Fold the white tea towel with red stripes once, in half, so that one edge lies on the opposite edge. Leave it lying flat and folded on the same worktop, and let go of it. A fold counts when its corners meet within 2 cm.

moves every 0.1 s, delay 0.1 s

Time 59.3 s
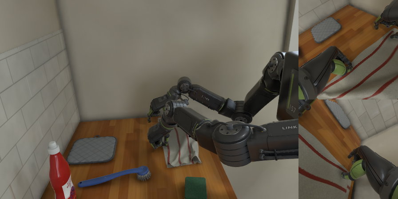C523 R501641521482596522402485484037t514511625i515582625m506543574r490540566l479539560e599632507 L506643471525592529595482476000t515463625i517451625m506456575r490460566l479461560e548588380

Lt500492499
R500499500 Lt500492499
Lt500491499
R500500501 Lt501486495i501508497m500500498r500500499l500500499
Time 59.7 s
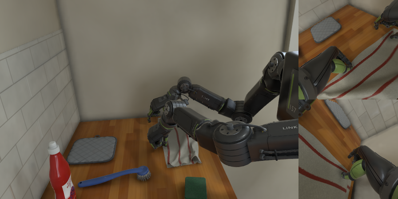C523 R501641521482596522402485484037t515511625i515582625m506543574r490540566l479539560e599632507 L506643471526592530595481476000t514461626i517451625m506456575r490460566l479461560e548588380

R500500502t501500500 Lt503475489i504519491m500500497r500500497l500500497
R500500504 Lt504464483i506530483m500500497
R500500506 Lm500500497r500500497l501500497
R500500507 Lm500500497r500500497l501500497
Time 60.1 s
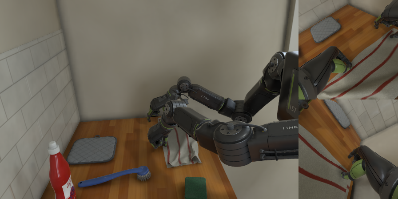C523 R501641522482596522402485484036t516512624i515582625m506543574r490540566l479539560e599632507 L506643471526592530595481476000t513459625i517452625m506456572r490460564l479461557e548588380

R500500506 Lm500500497r500500497
R500500504500499500500 Lm500500497r500500497l500500498
R500500503 Lm500500497r500500497l500500498
R500500502500500500500t499499500 Lm500500497l500499498
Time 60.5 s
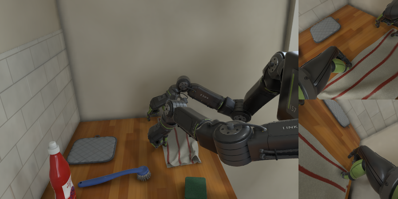C523 R500641524482596521402486483036t516512624i515582625m506543574r490540566l479539560e598631508 L506643472526592530595481476000t512459625i518452625m506456568r490460560l479461554e548588380

R500500501 Lm500500497r500499498l500499498
Rt498499500 Lm500500497
Lm500499498r500499499l500499499
Lr499499499
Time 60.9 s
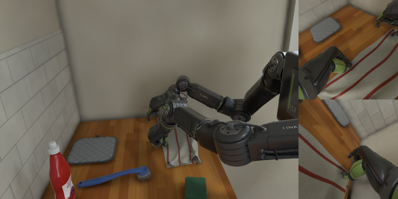C523 R500641525482596521402486483036t515511624i515582625m506543574r490540566l479539560e598631509 L506643472526592530595481476000t512459625i518452625m506456564r491459557l479460552e548588380

Lm500499499r499499499l500499499
Lr499499499l500499499
Lr500498499
hold
Rt499499499
hold
hold
Rt499499500
hold
Rt499499501
hold
hold
hold
Rt500499500
hold
hold
hold
Rt500499500
hold
hold
hold
Rt501499500
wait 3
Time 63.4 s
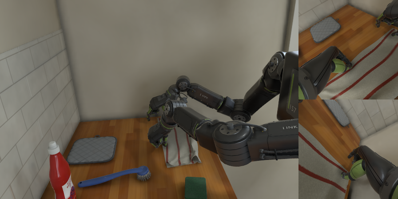C523 R500641525482596521402486483037t515511624i515582625m506543574r490540566l479539560e598631509 L506643472526592530595481476000t512459625i518452625m506455563r490457556l478458551e548588380

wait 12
L501499496498500502500
L501493494496500503500
L502485490495499504500
L504479484494499506500
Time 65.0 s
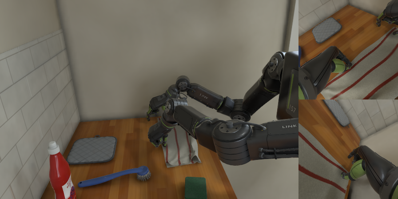C523 R500641525483596521402486483037t515511624i515582625m506543574r490540566l479539560e598631509 L506641470524594526596482477000t510457625i518452625m506455563r490457556l478458551e547587380

L505482476492500507500i505527484
Rt501500501 L506488470491500507500t510476489i504517489
L506495467491500507500e494495480
L505501467491500507500t507509503i498487506m500502505r500501504l501501503
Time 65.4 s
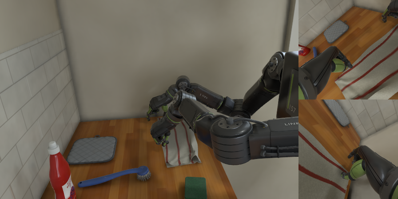C523 R500641525482596521402486483037t515511624i515582625m506543574r490540566l479539560e598631509 L508635461515598517597489479000t508448621i519462620m506454562r490457556l478458551e544581372

L505508470491499507500t506509502i498486505m500503507r500502506l501502506
L504511474492499506500t506505501i499491503m500502507r500502506e499505488
Rt501500500 L503511481494500504500t507503501i500493503r500501502e500508493
Rt501500499 L502509487496500503500t506503501m500500501l500500499e500505497
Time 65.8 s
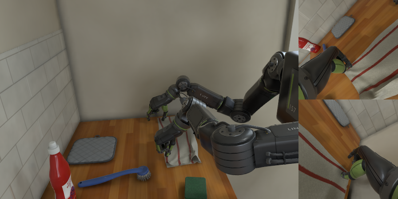C523 R500641525482596521402486483037t515511625i515582625m506543574r490540566l479539560e598631509 L509639447504600503598497481000t508451621i519459621m506456569r490459562l479460556e543581365

Re502498502 L501506488497500502500r500500499l500500499e500503494
L501503487i500493503m500500499
L500501486t506496500i501500500
L499501486t507486496i503510495m500500499r500499499
